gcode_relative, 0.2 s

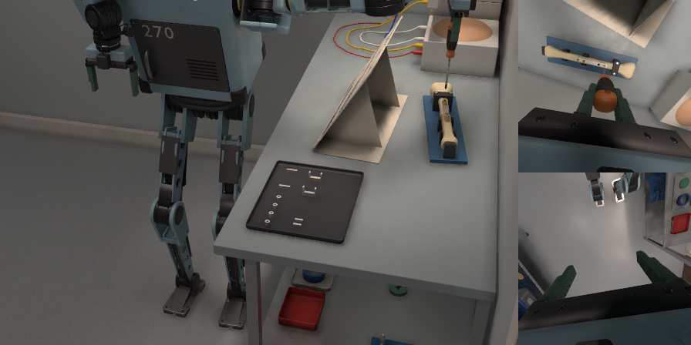R 278 -111 203, 0 0 -100, 0 100 0, 110. L -132 737 277, -1 -1 -100, -99 -16 1, 31. Base. Camera 1792 782 1060, -79 -26 -55, -29 96 -2

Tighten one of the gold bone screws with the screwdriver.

T2 G91 G1 X0.0 Y0.0 Z0.0 A0.0 B0.0 C0.0 S21.7
